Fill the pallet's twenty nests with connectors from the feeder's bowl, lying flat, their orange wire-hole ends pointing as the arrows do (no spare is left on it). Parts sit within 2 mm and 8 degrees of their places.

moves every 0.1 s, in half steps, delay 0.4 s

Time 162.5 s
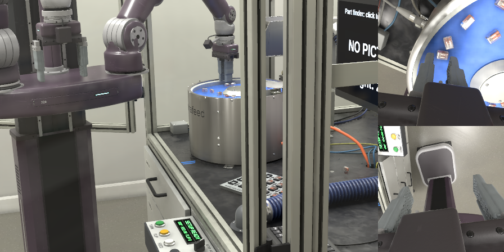C515 R420574623500600500412500453094e376483663 L529616803500600500555500417023e492516763

L500506498500496500500
L502508499
L502510500502496500500
L500510500
L499506498500498500500
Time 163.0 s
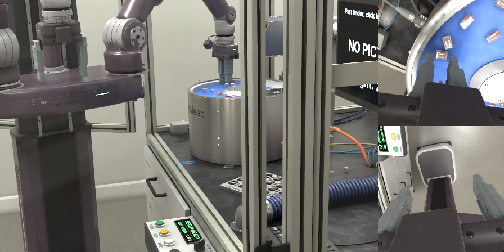C515 R420574623500600500412500453094e376483663 L530617803500600499556500417023e493516763

L499504498
hold
hold
L500498498500500498491
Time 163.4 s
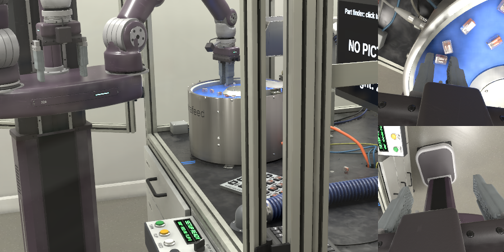C515 R420574623500600500412500453094e376483663 L530619803499600500558500418023e493518763

hold
L499498498500500500500
hold
hold
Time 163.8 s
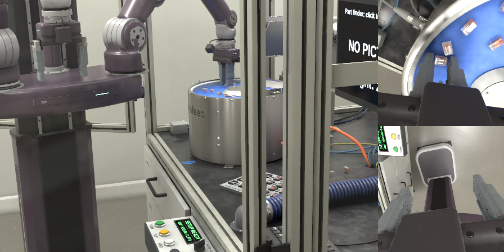C515 R420574623500600500412500453094e376483663 L530620803500600500558500419023e493518763

hold
L498486500
L499474498
L499458498
L501446494
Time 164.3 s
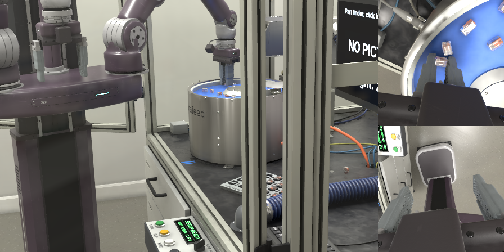C515 R420574623500600500412500453094e376483663 L530620803500600500558500419017e493518763

L503438472500502500500
L505442446500504500500
L505462421500508502500
L505486404498514501500
